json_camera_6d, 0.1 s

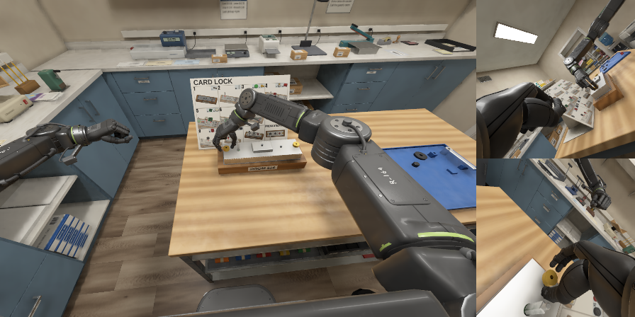R -47 -45 649, -1 68 73, -98 14 -14, 34, tips 13 16 104, 20 62 106, 5 63 105, -9 34 56, -18 33 50. L -365 -70 573, 59 23 77, -67 68 31, 0, tips 29 -54 85, 17 -35 54, 4 -34 54, -8 -32 49, -19 -32 46. Base. Head -5 48. Camera 552, 0 -67 -75
{"right": {"position": [-0.047, -0.045, 0.649], "rotation": [0.194, 0.722, -0.664, -0.981, 0.136, -0.139], "gripper": 0.034, "thumb": [0.013, 0.016, 0.104], "index": [0.020, 0.062, 0.106], "middle": [0.005, 0.063, 0.105], "ring": [-0.009, 0.034, 0.056], "little": [-0.018, 0.033, 0.050]}, "left": {"position": [-0.365, -0.070, 0.573], "rotation": [0.454, 0.698, -0.554, -0.668, 0.678, 0.307], "gripper": 0.000, "thumb": [0.029, -0.054, 0.085], "index": [0.017, -0.035, 0.054], "middle": [0.004, -0.034, 0.054], "ring": [-0.008, -0.032, 0.049], "little": [-0.019, -0.032, 0.046]}, "base": [0.000, 0.000, 0.000], "head": [-0.086, 0.838]}

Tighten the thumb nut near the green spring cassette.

{"right": {"position": [-0.047, -0.046, 0.650], "rotation": [0.195, 0.722, -0.664, -0.981, 0.139, -0.137], "gripper": 0.034, "thumb": [0.012, 0.016, 0.104], "index": [0.020, 0.062, 0.106], "middle": [0.005, 0.063, 0.105], "ring": [-0.009, 0.034, 0.055], "little": [-0.018, 0.033, 0.049]}, "left": {"position": [-0.364, -0.070, 0.573], "rotation": [0.453, 0.699, -0.554, -0.669, 0.677, 0.307], "gripper": 0.000, "thumb": [0.029, -0.055, 0.085], "index": [0.017, -0.035, 0.053], "middle": [0.004, -0.034, 0.054], "ring": [-0.008, -0.032, 0.050], "little": [-0.018, -0.031, 0.046]}, "base": [0.000, 0.000, 0.000], "head": [-0.086, 0.838]}
